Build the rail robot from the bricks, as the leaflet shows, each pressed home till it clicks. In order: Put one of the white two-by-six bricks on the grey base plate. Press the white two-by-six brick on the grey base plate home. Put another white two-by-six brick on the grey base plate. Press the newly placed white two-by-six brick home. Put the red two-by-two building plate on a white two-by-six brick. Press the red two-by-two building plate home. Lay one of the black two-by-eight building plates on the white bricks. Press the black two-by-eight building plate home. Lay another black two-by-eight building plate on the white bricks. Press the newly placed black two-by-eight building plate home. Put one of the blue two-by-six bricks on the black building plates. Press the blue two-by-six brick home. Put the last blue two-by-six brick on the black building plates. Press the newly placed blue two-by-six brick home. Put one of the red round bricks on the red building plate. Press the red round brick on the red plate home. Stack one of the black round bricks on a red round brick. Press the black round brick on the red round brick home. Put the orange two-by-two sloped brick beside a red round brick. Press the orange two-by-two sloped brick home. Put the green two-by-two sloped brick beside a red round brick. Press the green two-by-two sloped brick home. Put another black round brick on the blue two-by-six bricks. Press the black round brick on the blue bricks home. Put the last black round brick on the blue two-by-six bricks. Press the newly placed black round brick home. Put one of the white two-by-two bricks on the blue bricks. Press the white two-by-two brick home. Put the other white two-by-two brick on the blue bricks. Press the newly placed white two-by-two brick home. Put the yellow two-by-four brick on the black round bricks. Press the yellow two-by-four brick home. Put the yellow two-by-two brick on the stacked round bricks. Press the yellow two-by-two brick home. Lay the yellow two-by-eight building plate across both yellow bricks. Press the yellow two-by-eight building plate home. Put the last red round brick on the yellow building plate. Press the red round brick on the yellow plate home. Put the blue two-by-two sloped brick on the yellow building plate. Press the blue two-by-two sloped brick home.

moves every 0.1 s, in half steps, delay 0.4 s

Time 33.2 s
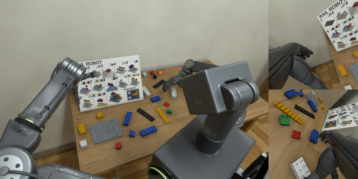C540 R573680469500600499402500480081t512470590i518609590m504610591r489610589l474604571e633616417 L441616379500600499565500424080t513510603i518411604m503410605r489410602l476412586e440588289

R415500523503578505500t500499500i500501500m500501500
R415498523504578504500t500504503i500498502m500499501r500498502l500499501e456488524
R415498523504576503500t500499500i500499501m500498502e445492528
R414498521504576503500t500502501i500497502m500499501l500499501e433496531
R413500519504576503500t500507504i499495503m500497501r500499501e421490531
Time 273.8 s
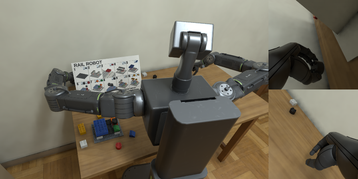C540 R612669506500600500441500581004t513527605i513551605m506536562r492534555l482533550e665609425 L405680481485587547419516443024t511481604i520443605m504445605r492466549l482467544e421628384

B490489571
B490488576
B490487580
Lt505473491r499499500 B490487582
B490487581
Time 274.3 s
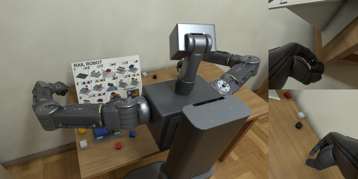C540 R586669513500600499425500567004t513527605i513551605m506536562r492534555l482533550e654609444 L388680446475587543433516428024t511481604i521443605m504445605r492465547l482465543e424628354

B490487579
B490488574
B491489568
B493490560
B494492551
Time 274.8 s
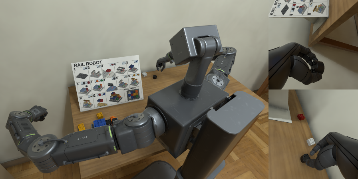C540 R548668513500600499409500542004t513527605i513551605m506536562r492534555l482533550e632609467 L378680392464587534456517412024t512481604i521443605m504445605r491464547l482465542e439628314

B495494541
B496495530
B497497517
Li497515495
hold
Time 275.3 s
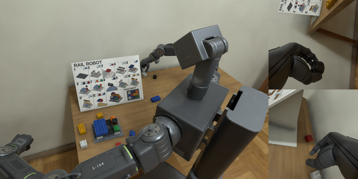C540 R522669507500600499403500523004t513527605i513551605m506536562r492534555l482533550e614609480 L380680354458587526475517405024t512481604i521443605m504445605r491464547l482465542e456628290

hold
hold
hold
hold
L529494512500506500500
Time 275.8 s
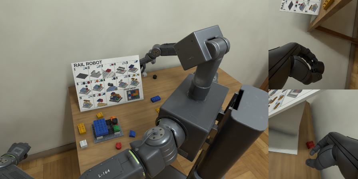C540 R518669506500600499402500520004t513527605i513551605m506536562r492534555l482533550e611609481 L381680348457587525478517404024t512481604i519443605m504445605r491464547l482465542e459628287

L558492527497510499500t502473490m501511496
L595486546496518497500
L619482559496522497500
L633480569496528497500
L638480574496528496500
L639478576496530496500
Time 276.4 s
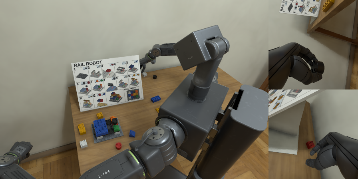C540 R518669506500600499402500520004t513527605i513551605m506536562r492534555l482533550e611609481 L387680351458587525475516404024t511481604i519443605m505445605r491464547l482465542e461626283

L639478576496530496500e499486498
L640474573497530495500
L638470574497530495500
L640472573497530495500
L638476574496530496500
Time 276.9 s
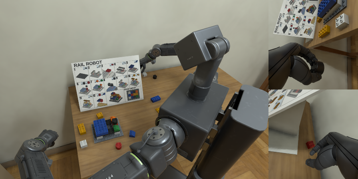C540 R518669506500600499402500520004t513527605i513551605m506536562r492534555l482533550e611609481 L414676366465589529458513410024t511480604i519443605m506444605r491464547l482465542e464623278

L637478572496528496500
L629482569496526496500
L603496553498520496500t505474491
L569512535498514496500e481506534
L537522515499508498500
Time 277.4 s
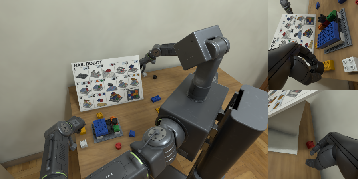C540 R518669506500600499402500520004t513527605i513551605m506536562r492534555l482533550e611609481 L442671381474591533441512420024t510480604i519443605m506444605r491464547l482465542e461623281

L518524504
hold
L502508499
hold
hold
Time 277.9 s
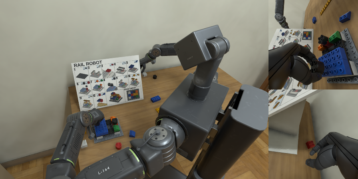C540 R518669506500600499402500520004t513527605i513551605m506536562r492534555l482533550e611609481 L459672391479592534432511428024t511480604i519443605m506444605r491464547l482465542e458624288

hold
L499504498
L496510500
L493516499502498499500
L493518499
L496514500
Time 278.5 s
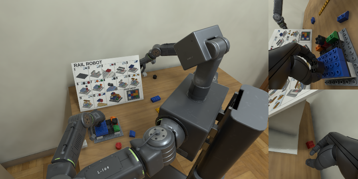C540 R518669506500600499402500520004t513527605i513551605m506536562r492534555l482533550e611609481 L460673391480592534432511428024t511480604i519443605m506444605r491464547l482465542e458624288

L498510501
L498504501
hold
hold
L498500496
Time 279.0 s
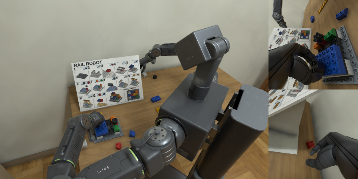C540 R518669506500600499402500520004t513527605i513551605m506536562r492534555l482533550e611609481 L458677391480592534432512427024t511480604i519443605m506444605r491464547l482465542e458626288

hold
L500500496
L503500496
L504500496
L505502497
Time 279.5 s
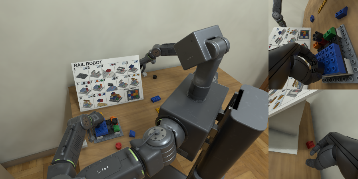C540 R518669506500600499402500520004t513527605i513551605m506536562r492534555l482533550e611609481 L458677391480592534432512427024t512480604i519443605m506444605r491464547l482465542e458626288

L504500500
hold
L503500501
L502502499
L501504497
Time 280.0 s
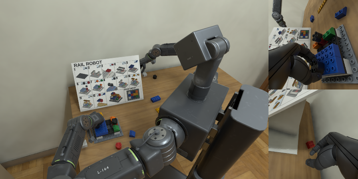C540 R518669506500600499402500520004t513527605i513551605m506536562r492534555l482533550e611609481 L458677391480592534432512427024t511481604i519443605m506444605r491464547l482465542e458626288

L500508496
L500512496
L500512496
hold
hold
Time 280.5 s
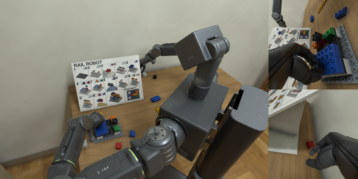C540 R519669506500600499402500520004t513527605i513551605m506536562r492534555l482533550e611609481 L458678391480592534432512427024t511480604i519443605m506444605r491464547l482465542e458626288

L499504498t504480495i499512497m499509497
L499500498t501493499i500504499m500503499
Lt500501500i500499500m500499500
Lt500501500
L502500499t500502500i499498500m500498500
L502496499t500502500i499497500m500498500
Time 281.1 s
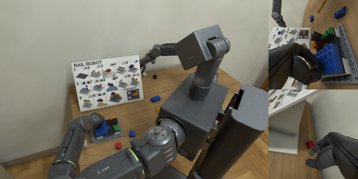C540 R519669506500600499402500520004t513527605i513551605m506536562r492534555l482533550e611609481 L458678391480592534432512427025t511481604i520443605m505444605r491464547l482465542e458626288

L502486499t500505499i500493500m500494499r500501501l500500501
L502472499t501506500i500490500m500492500r500501504l501502502
L501462497t502504500i501494500r500501503l500501503
L504460503498500501500i501498500r500501506l501502504
L518476518488496508500l500501505
L534494532480490514500i500501500r500501504
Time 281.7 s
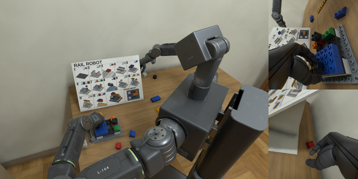C540 R518669506500600499402500520004t513527605i513551605m506536562r492534555l482533550e611609481 L458677391480592534432512427035t511485604i519437605m506439605r491465548l482465543e458626288

L534502532483490515500r500500502
L522502521t500499500
L510504506
L504508500l501500501
L502514499
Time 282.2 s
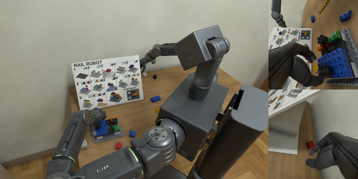C540 R518668506500600500402500520004t513527605i513551605m506536562r492534555l482533550e611609481 L461672394475593527434504425042t512488604i520433605m506433606r491466555l482468549e455624294

L502520499
L502522499e498500505
L502522499e498502505
L500522500t503499501
L496518502t505499501
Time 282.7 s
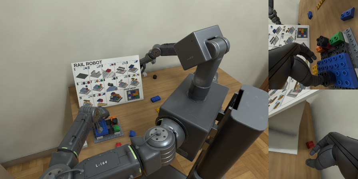C540 R518668506500600499402500520004t513527605i513551605m506536562r492534555l482533550e611609481 L463674396471593524436500424041t512488604i520434605m506433606r491466555l482468550e454625295

L495510503t507498502
L494500501
L493486499t508497501
L494474496t508497501
L497462495t506498500
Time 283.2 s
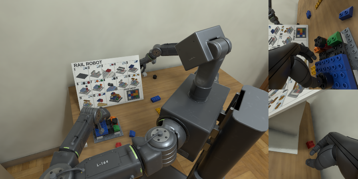C540 R519668506500600500402500520004t513527605i513551605m506536562r492534555l482533550e611609481 L464675396470592524436499423043t508489604i520434605m506433606r491466555l482468550e454624296

L502456495t499500500
L502468495t496501499
L501484497
hold
hold
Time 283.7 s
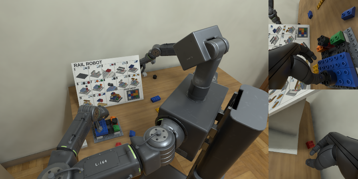C540 R518669506500600499402500520004t513527605i513551605m506536562r492534555l482533550e611610481 L463671396471593524436500424040t517486605i520434605m506433606r491466555l482468550e454622295

hold
hold
hold
hold
L501500497
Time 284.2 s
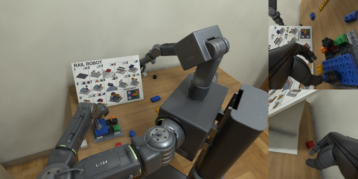C540 R518669506500600499402500520004t513527605i513551605m506536562r492534555l482533550e611610481 L463668395471593524435500424041t513487604i520434605m506433606r491466555l482468550e454622295

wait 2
L502506499494500492500
L500514500487500487500
L499520503481500480500
L497522504483500479500
L496520502487500484500
L498520501
L499520498
L500522500
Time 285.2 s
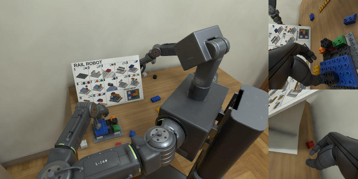C540 R518669506500600499402500520004t513527605i513551605m506536562r492534555l482533550e611610481 L463670395479596517435500424041t513487604i520434605m506433606r491466555l482468550e453623298

L500524500
L500526500
L500526500
L497524499
L497514499t501499501
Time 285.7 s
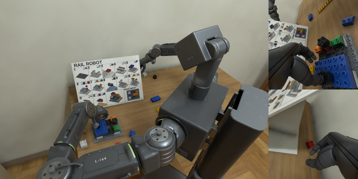C540 R519668506500600499402500520004t513527605i513551605m506536562r492534555l482533550e611610481 L462674396484598514435500424041t513488604i520434605m506433606r491466555l482468550e452624300

L496502500t502498502
L497488499
L497474499e500486496
L501460497
L504454498t500499500
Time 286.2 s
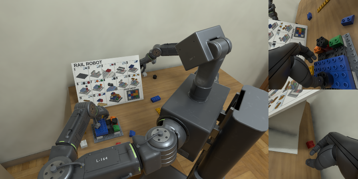C540 R519669506500600499402500520004t513527605i513551605m506536562r492534555l482533550e611610481 L463675396482598512436498423042t511489604i520434605m506433606r491466555l482468550e452624301

L505466497t499500499
hold
hold
hold
hold
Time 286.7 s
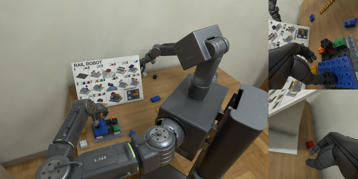C540 R519668506500600499402500520004t513527605i513551605m506536562r492534555l482533550e611609481 L463669396484598513435500424041t513487605i520434605m506433606r491466555l482468550e452621300

hold
Rt500496500i500505501m499500503
Rt500485502i500517503m499503518
Rt500472501i502527501m498521536
Rt500468498i506528498m498541537
Rt500476496i506522496m501548523
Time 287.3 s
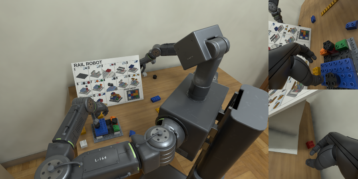C540 R519669506500600499402500520005t512527605i513552605m505536563r492534555l482533550e611609481 L463667396484598514435500424041t513487604i520434605m506433606r491466555l482468550e452621300

Ri505513497m502530507
Rm502517501
Ri501501500m501507500
hold
hold
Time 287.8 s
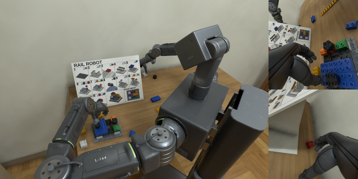C540 R518669506500600499402500520081t512491604i519588605m505583605r492534555l482533550e611609481 L463667396484598513435500424041t513487604i520434605m506433606r491466555l482468550e452621300

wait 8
R517504507500488500500t500502501i500498501m500498500 L483498484499488498500
R536510518500472500500t500507502 L464498469497476495500
R559520533500454500500i500495501m500496500 L435500443496460488500
R575526543500440500500t500508501i500493501m500493500 L415504424495448485500
R586528551501432502500i500493500m500490500 L400504412494438483500
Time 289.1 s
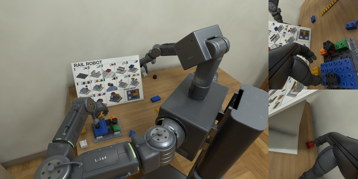C540 R519669506500600499402500519081t512490603i520589604m505589605r492534555l482533550e611609481 L462667396484598513436500423041t513487604i520434605m506433606r491466555l482468550e452621300

R590528553501428502500t500506500i500494500m500489500 L396500409494434483500
R591528553501426502500t500508500i500491500m500490500 L396496409494434483500
R588528550501430502500t500505500i500494500m500495500 L400492414494438483500
R576524540501440502500m500495500 L417492428494448487500
R559518528502454499500t500503500i500497500 L437492447496460491500
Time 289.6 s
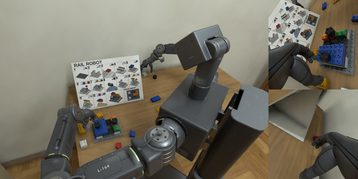C540 R534674515500600499402500478066t512500605i520579606m505578605r492534555l482533550e614613480 L445668381491599505469502405041t513487604i520434605m506433606r491466555l482468550e458620286

R537510515502470499500i500497500 L464496469497476495500
Ri500497500
R505500502t500499500i500501500
Rt500506499i500497499m500496499r500500499l500500499
Rt500501500i500499500m500499500r500500501l500499500
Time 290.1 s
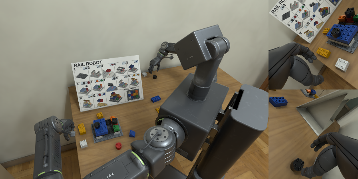C540 R549679523499600500419499442051t512507605i520571606m505570605r492534555l482533550e608616482 L429667367500600500504500400041t513487604i520434605m506433606r491466555l482468550e463619278

Rt500503500i500497500m500498500r500500499
R502506499t500499500i500501500m500502500r500500501
R504520498l501500500
R505534497
R507544496
R505546497e486510503
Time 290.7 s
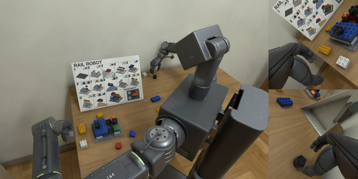C540 R549679524499600500420499440046t512510605i520568605m505568605r492534555l482532550e607616482 L429667366500600500505500400041t513487604i520434605m506433606r491466555l482468550e463619278

R504544498500502500500
R502534499t500505500i500495500m500495500
R502522499 L501498497
R499510498t500505500i500495500m500495500
Rt500504500i500495500m500495500
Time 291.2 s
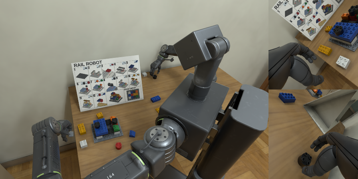C540 R550687524499600500420499440048t512509605i520570605m505570605r492534556l482533550e605619483 L429667367500600500505500400041t513487604i520434605m506433606r491466555l482468550e463619278

Rt500504500i500495500m500495500
Rt500504500i500495500m500495500
R502492499t500504500i500495500m500495500
R502482499t500504500i500495500m500495500
R502466499t500499500i500498500m500495500
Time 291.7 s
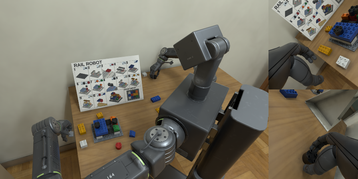C540 R550691524499600500420499440035t513515605i520563605m505563605r492534556l482533550e604620483 L429667366500600500505500400041t513487604i520434605m506433606r491466555l482468550e463619278

R501450497t500505499i500498499m500498499r500500499
R501446497t501517496i499494498m500495498r500500498l500500498
R500450500t502522494i499492498m500494497r500500497
R499464498m499492497l501500498
Ri499490498m499491497r500500498l501500498
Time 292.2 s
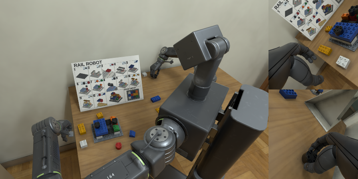C540 R550688524499600500420499440028t513516605i520558605m505557605r492534556l482533550e605618483 L429667366500600500505500400041t513487604i520434605m506433606r491466555l482468550e463619278

Rr500500498
R502496499r500500498l500500498
hold
Ri498489497r500500498l500500498
R501496493502498499500
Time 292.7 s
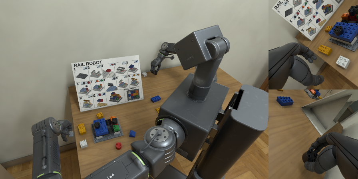C540 R550680524499600500420499440025t513520604i520558605m505557605r492534553l483533547e607616482 L429667366500600500505500400041t513487604i520434605m506433606r491466555l482468550e463619278

R495488471502494499500
R489474443503488496500r500501498l500501499
R481458404504480496500
R475444376506472495500t502521494i499488496m500490496l500501499
R471436358506468495500t502523493i499487496m500489496r500501499l500501499
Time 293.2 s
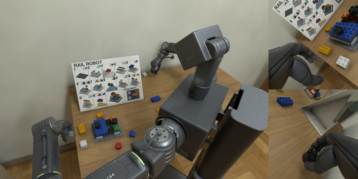C540 R550679523500600500420500440025t513520604i520558605m505557605r492533550l482533545e608616482 L429667366500600500505500400041t513487604i520434605m506433606r491466555l482468550e463619278

R468434353506468495500t502526491i498486496m500488495
R466434352505468493500
R463434351504466494500r499501499l500501499e499482498
R456440350504466494500e477474507
R449450353502464495500 Le499494498
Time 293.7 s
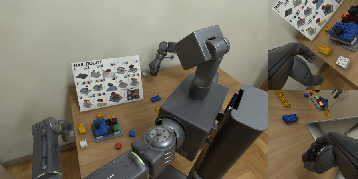C540 R545669499503600506433506426024t512520604i520557605m505556605r492535548l482534543e619614478 L429667366500600500505500400041t513487604i520434605m506433606r491466555l482468550e463619278

R439466356500464496500
R428478362498462496500
R416494368496462500500
R406508375494462501500
R397518380492462502500e345478513
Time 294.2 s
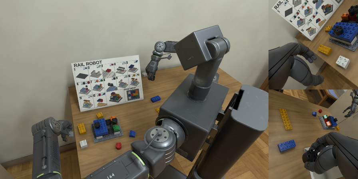C540 R535657469506599511453512413024t512520604i520558605m505556605r491536547l482535542e614609480 L429667366500600500505500400041t513487604i520434605m506433606r491466555l482468550e463618278

R394524383492462502500e335486500
R390524383492464502500e329490485
R388522384492464502500e329504472
R386522385492464502500e330510456
R386522385490464503500e333520441
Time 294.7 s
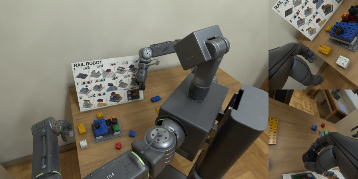C540 R515659444504599509479510403024t512520604i520558605m505556605r491536547l482535542e586603484 L429667366500600500505500400041t513487604i520434605m506433606r491466555l482468550e463618278

R387526382490464503500e342530427
R386524380490462503500e344536408
R391524380493462504500e356540396
R394522383493464504500e370542384
R408524397493468504500e390542383
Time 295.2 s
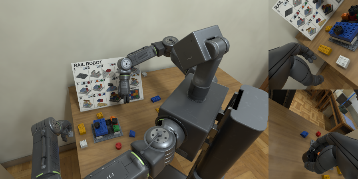C540 R492664420503600505505504400024t512520604i520558605m505556605r491536547l482535542e551605474 L429667366500600500505500400041t513487604i520434605m506433606r491466555l482468550e463618278

R424528411495474503500
R450536440496482502500
R471542465497490504500
R488540486e485540474
R498530496e492536488
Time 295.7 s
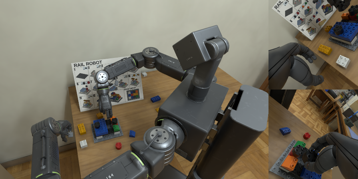C540 R471669398502600500529499404024t512520604i520557605m505556605r491536547l482535542e525613452 L428667366500600500505500400041t513487604i520434605m506433606r491466555l482468550e463618278

R502516499
hold
hold
hold
hold
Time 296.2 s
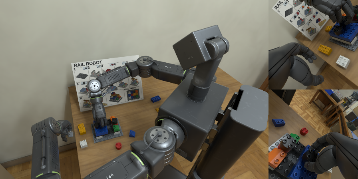C540 R467676393501600499534499406024t512520604i520558605m505556605r491536547l482535542e521620445 L429667366500600500505500400041t513487604i520434605m506433606r491466555l482468550e463618278

hold
hold
R504498500
hold
hold
hold
R498500501
R496502502499498498500
R496504502
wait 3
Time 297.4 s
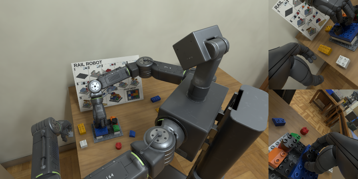C540 R466676393501600499533499406024t512520604i520558605m505556605r491536547l482535542e521621445 L429667366500600500505500400041t513487604i520434605m506433606r491466555l482468550e463618278

R504500503
hold
R502500504
hold
R503498501t502525491i498485495
hold
R504498498
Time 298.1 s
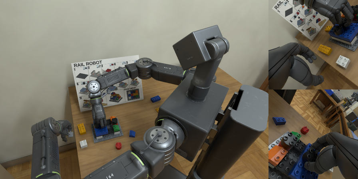C540 R466677394502600499534498406024t512520604i520558605m505556605r491536547l482535542e521622444 L429667366500600500505500400041t513487604i520434605m506433606r491466555l482468550e463618278

R503498496
R504498498
R504498500
R505502502
R504504503
R503508501
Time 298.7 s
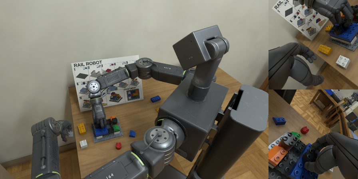C540 R466677393502600499534498406024t512520604i519557605m505556605r491536547l482535542e521622444 L429667366500600500505500400041t513487604i520434605m506433606r491466555l482468550e463618278

R503510501
R503510501
hold
hold
hold
